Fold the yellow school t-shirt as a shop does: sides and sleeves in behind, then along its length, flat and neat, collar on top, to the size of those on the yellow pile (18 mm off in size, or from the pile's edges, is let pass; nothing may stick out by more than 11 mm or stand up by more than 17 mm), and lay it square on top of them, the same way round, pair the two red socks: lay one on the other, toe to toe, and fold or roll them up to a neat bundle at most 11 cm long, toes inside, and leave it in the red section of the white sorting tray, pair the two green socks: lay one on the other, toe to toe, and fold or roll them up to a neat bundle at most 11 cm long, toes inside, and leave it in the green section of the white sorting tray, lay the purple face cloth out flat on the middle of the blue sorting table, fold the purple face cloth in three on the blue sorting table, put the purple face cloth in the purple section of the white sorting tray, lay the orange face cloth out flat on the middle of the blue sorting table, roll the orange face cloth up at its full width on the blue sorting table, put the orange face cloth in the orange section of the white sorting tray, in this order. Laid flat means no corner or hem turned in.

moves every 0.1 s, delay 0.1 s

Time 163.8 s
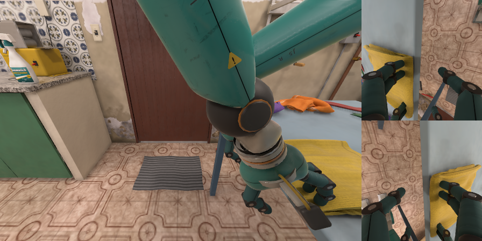C528 R551561316558582499582442499068t500457645i512543647m488543647e570471286 L550561285558581500419558501068t500543645i512457647m488457646e473453279 E500529

R492501500 L493500499
R493501500m500498500 L493500500
R494501500 L494501500
R495501501i500497500m500497500 L496501500i500501500
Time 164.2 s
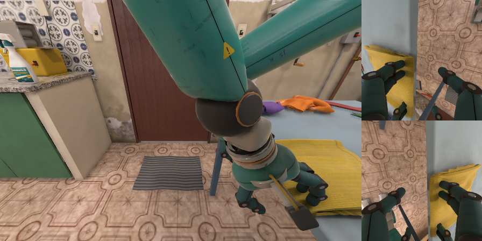C528 R547562316558581499581442499068t500457645i512542647m488543647e567472286 L547561285558581500419558501067t500543645i512459646m488458646e470452281 E500529

L498500500
hold
R500500500
hold
R500500500500500500500t500504500i500495500m500495500 Lt500497500i500504500m500504500
R502501500500500496500i500497500m500497500 L502502501500500496500t500496500i500503500m500503500
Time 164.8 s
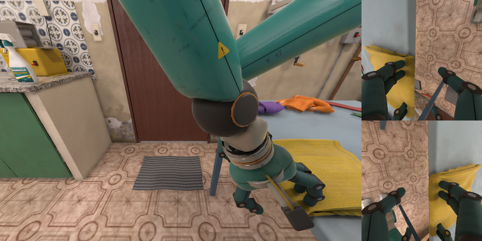C528 R546562316558581499581442499067t500457645i512542647m488542647e567472286 L546561285558581500419558501067t500543645i512459646m488458646e470452281 E500529

R503502501501500492500t500503500i500497500m500497500 L504503501499501493500i500503500m500503500
R504502501501500491500t500505500i500495500m500495500 L505502501499500491500t500495500i500505500m500505500
R505500500500500491500t500505500i500491500m500491500 L505500501500500491500t500495500i500509500m500509500
R506498500500500492500t500505500i500489500m500489500 L505499500500500492500t500495500i500506500m500510500
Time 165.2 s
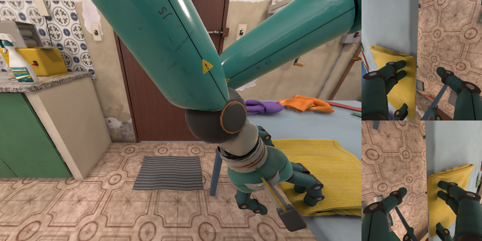C528 R548562316566575499575434498059t500462645i512538647m488538647e561475286 L548562285566575499425566500058t500538645i512463646m488462646e463459284 E500529

R505498500500500494500t500508500i500492500m500492500 L505498501500500494500t500492500i500508500e485515505
R504497500t500501500i500499500m500499500 L504497501500500497500t500499500i500501500m500501500
R504496500t500505499i500497499m500497499 L504497501t500495499i500504499m500503499
R504496500t500503500i500496500m500496500 L504496500t500494500i500505500m500505500
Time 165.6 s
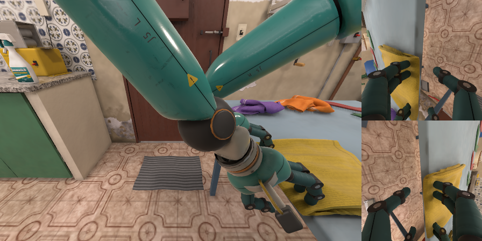C528 R550560316572570499570428499046t500468646i512531647m488531647e560474287 L550560285571570498430571501046t500532645i512469646m488469646e460463285 E500529

R504497500t500509500i500491500m500491500 L504497499t500489500i500511500m500509500
R503497500t500506500i500495500m500495500 L503497499t500490501i500511501m500511501
R503498500t500504499m500497499 L502497500t500498500i500502500m500502500
R502498500t500502500i500497500m500497500 L502497500t500498500i500502500m500502500
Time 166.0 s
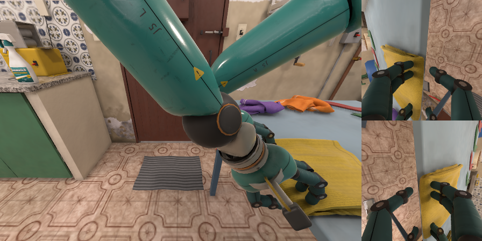C528 R551559316571570499570429499032t500475645i512524646m488524647e562473287 L551559285571570499430571501026t500522645i512478647m488478647e460462285 E500529

R502497501t500508500i500491500m500491500 L502497500t500495500i500506500m500506500
R501496501t500510501i500489501m500489501 L502496500t500496500i500505500m500505500
R501497500t500502500i500498500m500498500 L501496499t500496500i500505500m500505500
R500497499t500502500i500498500m500498500 L501496500t500495500i500506500m500506500
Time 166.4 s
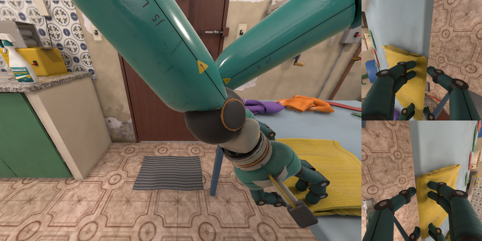C528 R552557317571570499570429499016t500483646i512516647m488516647e563472287 L552558285571570498430571501019t500518645i512482647m488482647e461460285 E500529

R500497499t500505500i500494500m500494500 L501497500
R500497500t500505500i500494500m500495500 L501497500t500495500i500506500m500505500
Rt500505500i500494500m500494500 L500498500t500495500i500506500m500506500
R500499500t500505500i500493499m500493499 Lt500495500i500506499m500506499
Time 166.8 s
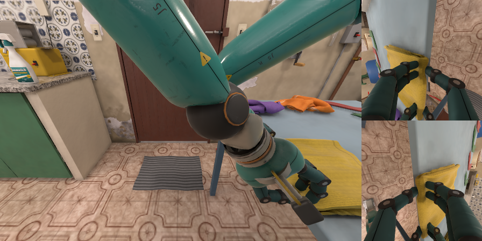C528 R552556316571570499570429499010t500486646i512513647m488513647e563471287 L552556285571570499430571501009t500514646i512487647m488487647e461459285 E500529

Rt500505500i500493499 L500500500t500495500i500507499m500507499
Rt500506500i500493499m500493499 Lt500499500i500508499m500507499
Rt500502499i500492499m500493499 Lt500499499m500507499
Ri500492499m500492499 Li500509499m500508499
Ri500491498m500496498 Li500510498m500509498
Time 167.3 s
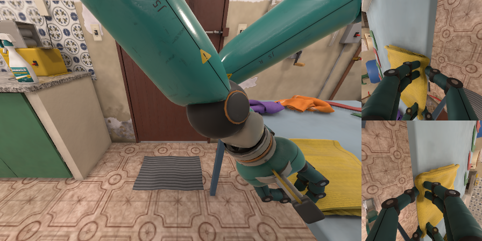C528 R552556316571570499570429499006t500487647i512510649m488510648e563471287 L552556285571570499430571501006t500514647i512491649m488491648e461459285 E500529

Rt500508497i500494497m500494497 Lt500496499i500506498m500505498
Rt500513495i500490495m500490495 Lt500489496i500510495m500509496
Rt500518492i500487493m500486494 Lt500484493i500513493m500512494
Rt500518492i500486493 Lt500481492i500515492m500515493
hold
Rt500516493m500486494
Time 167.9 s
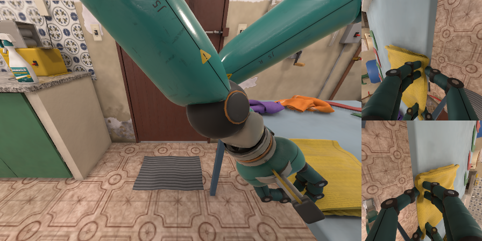C528 R552556316571570499570429499002t500489646i512508648m488509648e563471287 L552556285571570499430571501003t500512646i512492648m488493648e461459285 E500529

Lt500484493
hold
R500499501 L500500500
R500496501500500501500 L499497500500500501500
R500492500500500502500 L498493500500500502500
R500487500500500504500 L498488499501500504500
R499484500499500505500 L499484499501500505500
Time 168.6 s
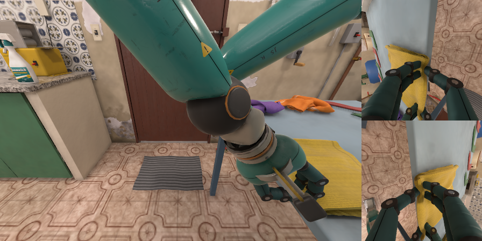C528 R552554316570571499571430499002t500489646i512508648m488509648e565468287 L552554285570571499429570501002t500512646i512493648m488493648e463454284 E500529

R499482500499500506500 L499483499500500506500
R499483499500500506500 L498484500500500506500
R500483499500500506500 L499483501500500506500
R501484500500500506500 L500483500500500506500
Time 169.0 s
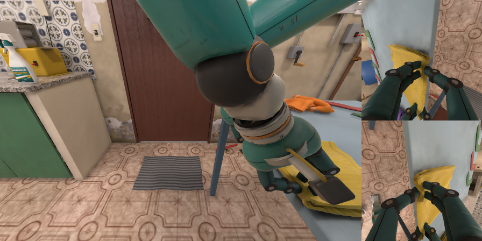C528 R552546316564577499577436499002t500489646i512508648m488509648e571462286 L551547285564577500423564501002t500512646i512493648m488493648e466443280 E500529

R501484501500500506500 L501483499500500507500
R501483502500500507500 L500483499500500507500
R500483502499500507500 L501483500500500507500
R501483502499500506500 L501483501500500507500
